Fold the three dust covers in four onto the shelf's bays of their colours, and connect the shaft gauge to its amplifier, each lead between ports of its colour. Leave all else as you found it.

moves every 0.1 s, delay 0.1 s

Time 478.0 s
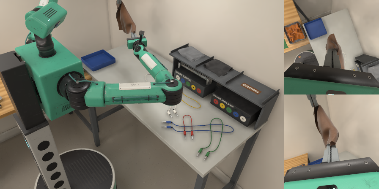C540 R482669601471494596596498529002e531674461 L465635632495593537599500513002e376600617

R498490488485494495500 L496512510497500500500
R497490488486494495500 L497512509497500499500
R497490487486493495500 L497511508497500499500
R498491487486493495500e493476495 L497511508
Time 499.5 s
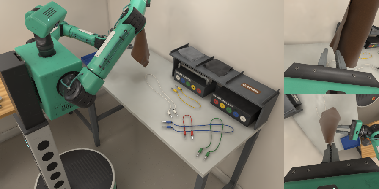C540 R493653615492598516411501454002e488614514 L484704620592528529530500405023e356686654

hold
hold
hold
hold
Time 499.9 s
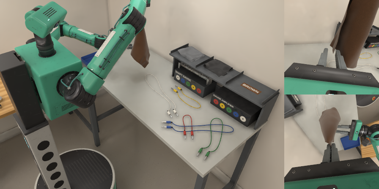C540 R493653615492598516411501454002e488614514 L484704620592528529530500405023e356686654

hold
hold
hold
hold
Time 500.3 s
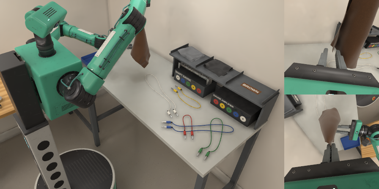C540 R493653615492598516411501454002e488614514 L484704620592528529530500405023e356686654

hold
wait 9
L505501500
L511502501e511500499
L515503502e513501499
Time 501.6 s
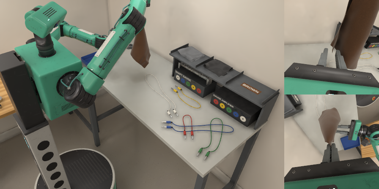C540 R493653615492598516411501454002e488614514 L485704620592528529530500405023e356686654

L514503503501500500497e512500499
L512503502
L510502501
L506501500
